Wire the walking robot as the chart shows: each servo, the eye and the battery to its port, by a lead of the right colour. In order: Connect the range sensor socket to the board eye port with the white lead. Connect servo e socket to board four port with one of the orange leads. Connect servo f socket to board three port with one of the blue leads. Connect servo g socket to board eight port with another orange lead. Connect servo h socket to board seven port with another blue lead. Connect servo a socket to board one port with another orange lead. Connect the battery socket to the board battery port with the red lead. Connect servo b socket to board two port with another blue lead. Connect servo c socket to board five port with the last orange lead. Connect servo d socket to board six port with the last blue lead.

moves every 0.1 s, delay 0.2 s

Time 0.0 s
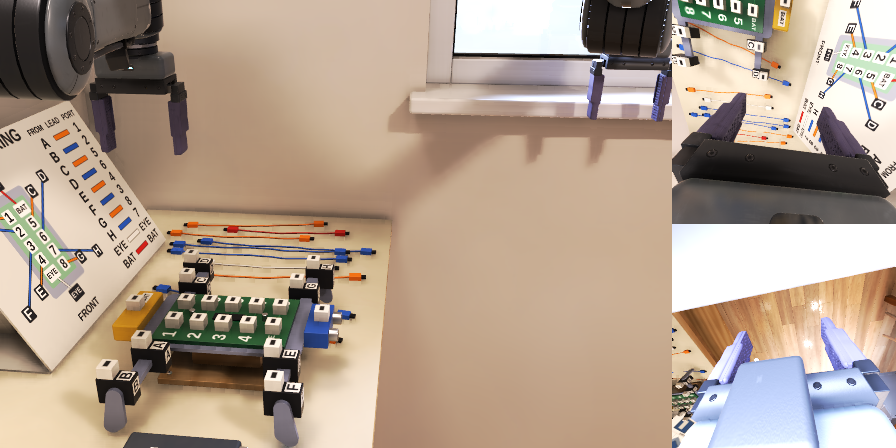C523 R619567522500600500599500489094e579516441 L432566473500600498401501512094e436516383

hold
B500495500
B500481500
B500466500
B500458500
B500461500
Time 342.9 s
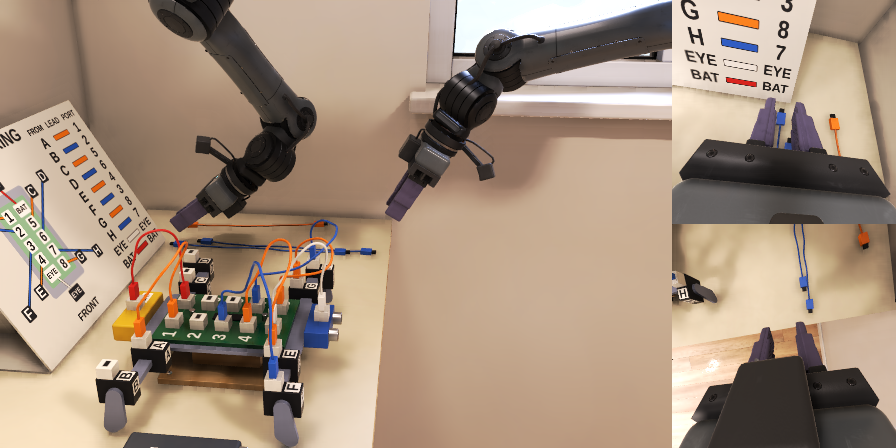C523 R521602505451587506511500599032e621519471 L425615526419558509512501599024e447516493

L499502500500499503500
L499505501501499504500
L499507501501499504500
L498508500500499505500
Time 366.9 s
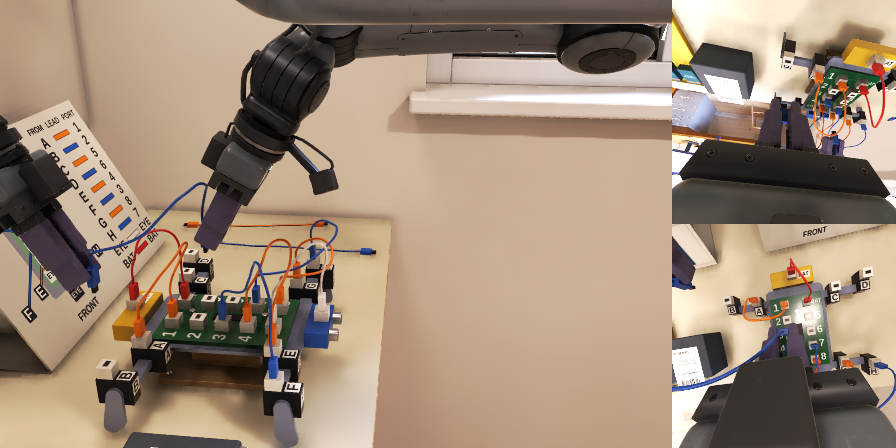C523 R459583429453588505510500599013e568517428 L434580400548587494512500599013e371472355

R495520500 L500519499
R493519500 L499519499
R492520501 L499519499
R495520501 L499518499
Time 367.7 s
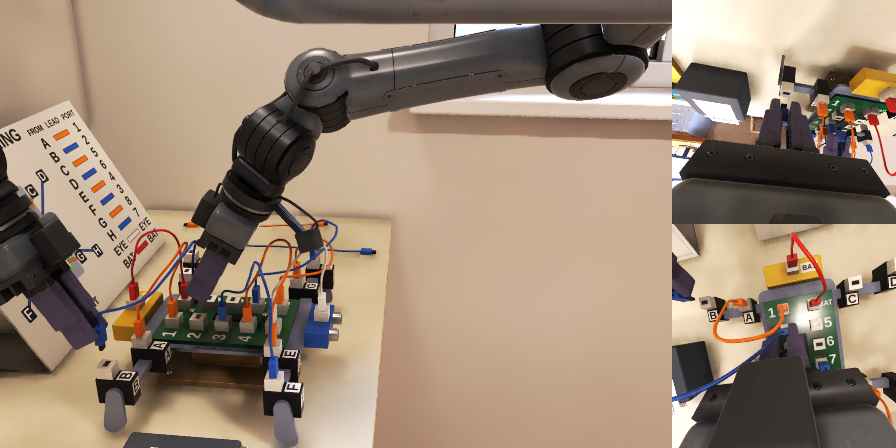C523 R455600429452588505510500599013e563523422 L433597400548587494512500599013e372479363

R500503500 L500503500
hold
hold
hold
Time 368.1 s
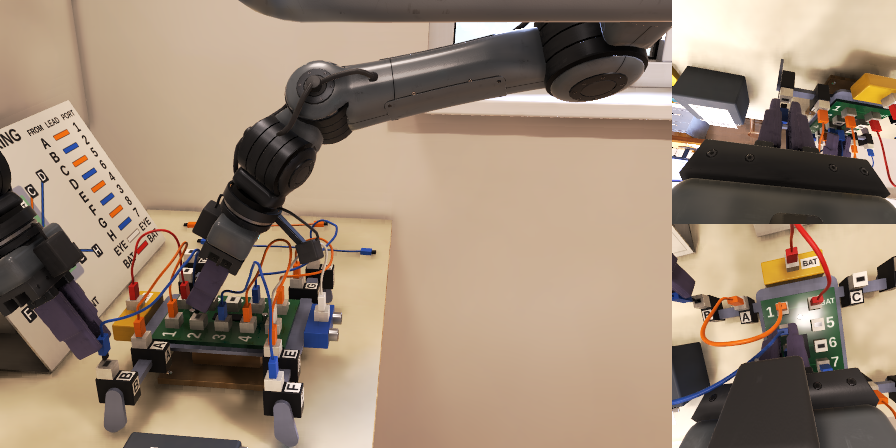C523 R455603430452588505511500599013e562523422 L434600400548587494512500599013e373481365

hold
hold
R500500501 L500500501
L500500502
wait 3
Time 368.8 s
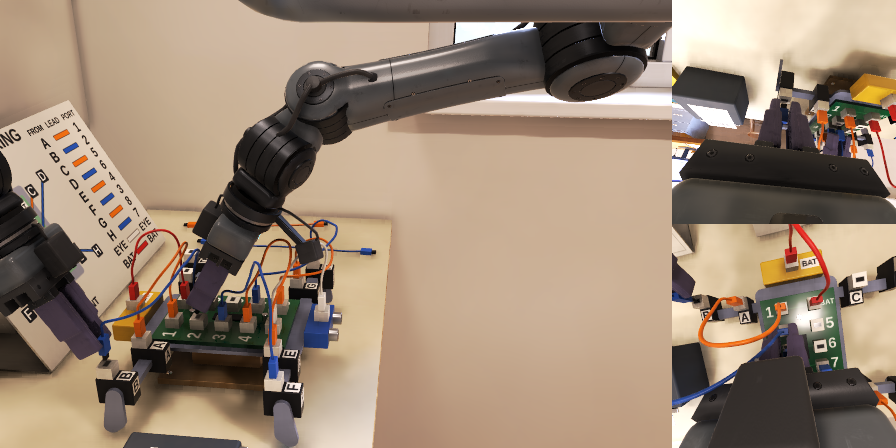C523 R455603430452588505510500599013e562523422 L434600400548587494512500599013e373481365

R500501499 L499502499
R500503499501500499500 L499503499499500501500
R500503499 L500503500
R500503500 L500502501
R501503501 L499503500
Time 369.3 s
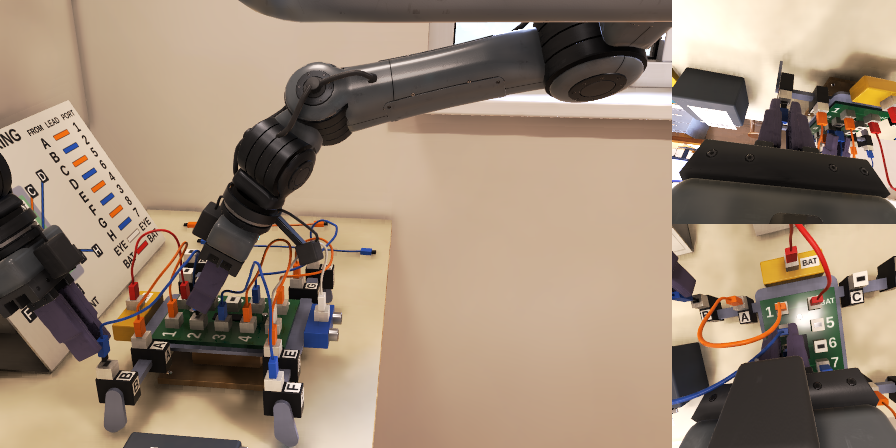C523 R455603430453588505510500599013e562523422 L433601400548588494512501599013e373481365

R500503500 L499503499
R501503500 L500503500
R501504500 L501504500
R501505500 L500505500
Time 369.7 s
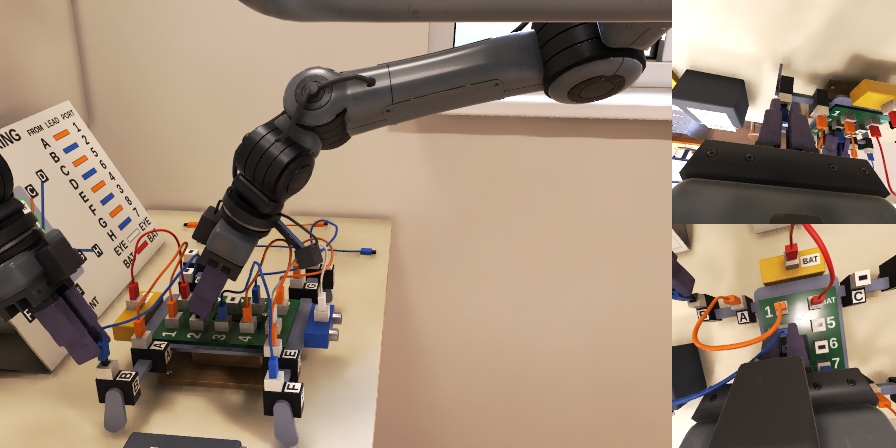C523 R455605430453588505510499599013e562523422 L433602400548588494512501599013e373482366

R500505500 L500505500
R500506499 L500506500
R500507499 L501507500
R500508499 L501506500
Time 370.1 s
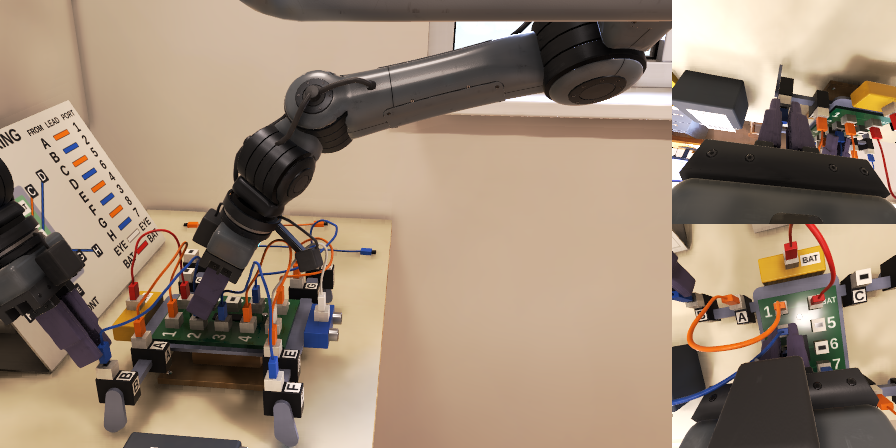C523 R455605430453588505511499599013e562524421 L433603400548587493512501599013e373483367

R500506499 L500505500
R500506499
hold
hold
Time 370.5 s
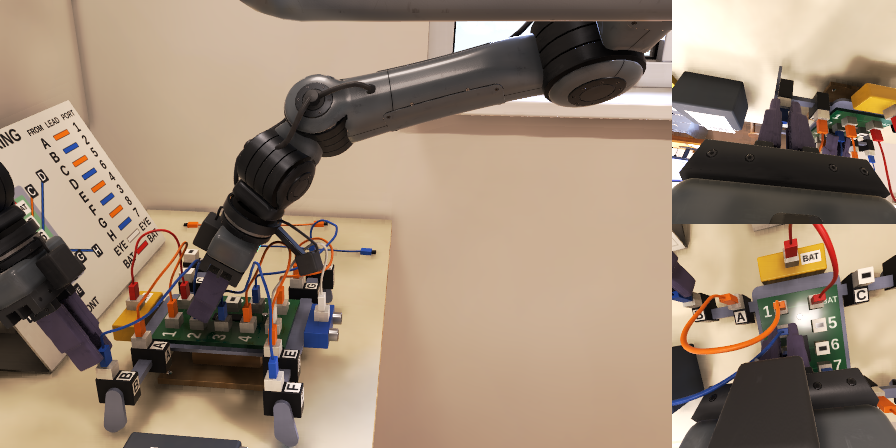C523 R455606430453588506511499599013e562524421 L433604400549587493512501599013e373483367

R500504499 L500503500
R500501500 L500501500
R500500500 L500500500
R500499499 L500499500
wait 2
